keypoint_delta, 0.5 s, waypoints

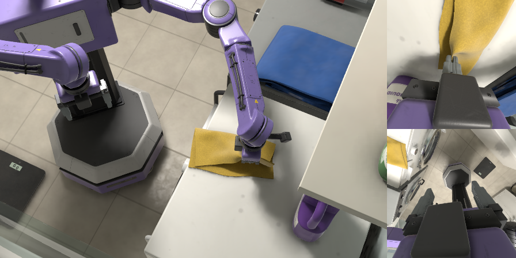R -304 1151 593, 0 100 0, -94 0 -33, 94. L 117 1382 542, 0 100 1, 11 -1 99, 3. Camera 1448, -3 91 42, 100 3 0

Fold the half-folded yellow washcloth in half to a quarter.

R500500500 L495530485500499496501499505
